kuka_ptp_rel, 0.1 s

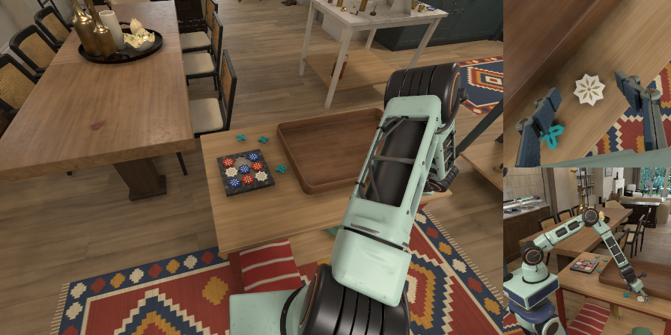R joints 29 62 -31 98 104 35 70, 463 -458 35, 45 -21 -87, -42 -91 0, 90. Torso joints 429. Base. Camera -3 129 762, 64 -5 -76, -8 -100 0

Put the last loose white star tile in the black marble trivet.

PTP_REL {A1 -0.24, A2 0.19, A3 0.04, A4 0.12, A5 1.21, A6 -0.49, A7 -0.88}
GRIP(66.7)
